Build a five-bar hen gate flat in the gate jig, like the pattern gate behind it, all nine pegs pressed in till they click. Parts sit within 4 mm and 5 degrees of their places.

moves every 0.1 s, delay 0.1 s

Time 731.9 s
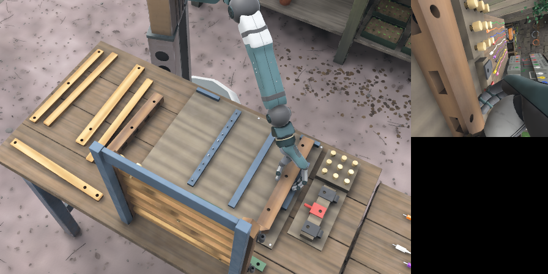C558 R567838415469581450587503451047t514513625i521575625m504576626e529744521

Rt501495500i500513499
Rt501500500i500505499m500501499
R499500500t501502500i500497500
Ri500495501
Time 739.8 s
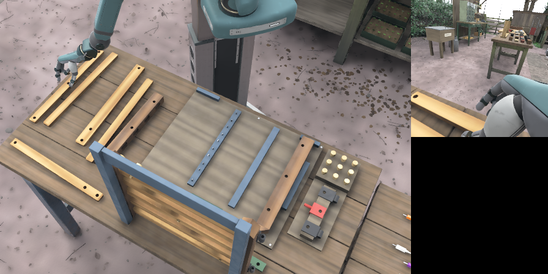C558 R362834523472583452413500549026t515518624i515575625m506543574e446715542

hold
hold
hold
R498509502499501500500 B500500500
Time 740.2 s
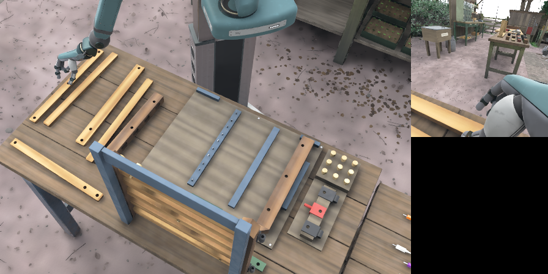C558 R362834525471583452414500551026t515518624i515575625m506543574e446715542

R496518504499502500500
R496523504
R497522502499501501500
R499518501
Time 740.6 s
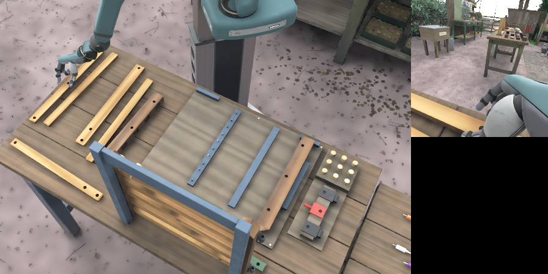C558 R360840526471583452415500552026t515518624i515575625m506543574e444721543

R500512501
R500506501
hold
hold
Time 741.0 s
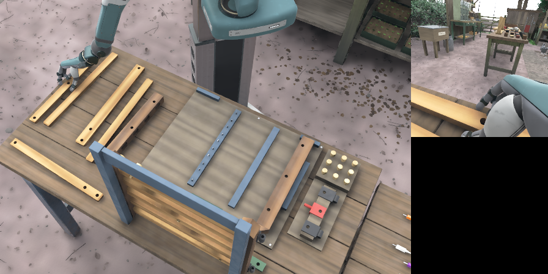C558 R360846526470582451415500553026t515518624i515575625m506543574e443727543

hold
Rt500512500i500488500
hold
Rt500511500i500488500
Rt500501500i500496499
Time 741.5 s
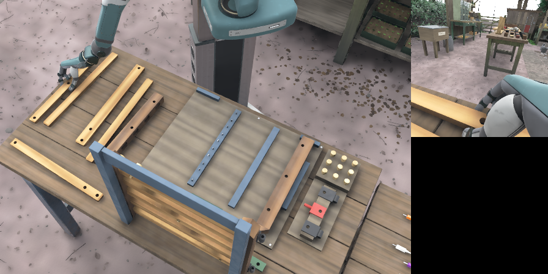C558 R360846526469582451415500553019t515523624i515570626m506543574e443727543

Rt501508498i502489497m500500498
Rt501516495i503482493m500500497
Rt501520494i503480493m500500497
Rt501522494i503479493m500500497
